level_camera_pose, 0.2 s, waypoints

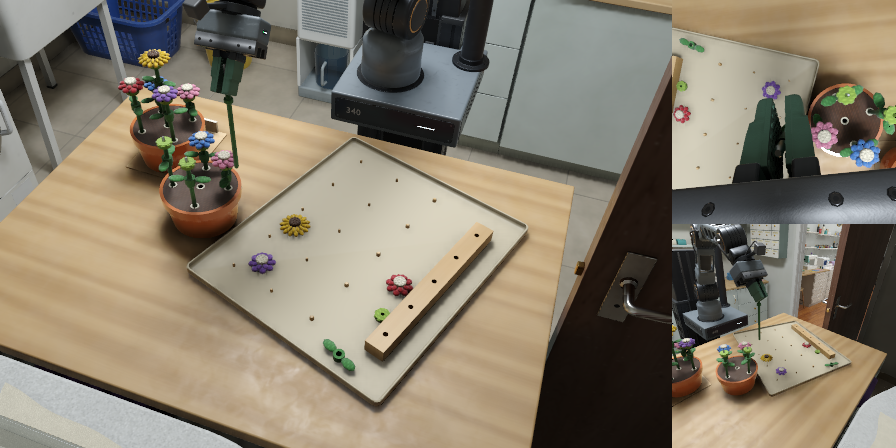R -156 569 846, -17 79 -59, -96 0 29, 7. Base. Camera 898, 1 71 70, 100 -2 0
R461642461483579441404500529007 B500500500

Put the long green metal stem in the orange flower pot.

R450640468477579443408500539000
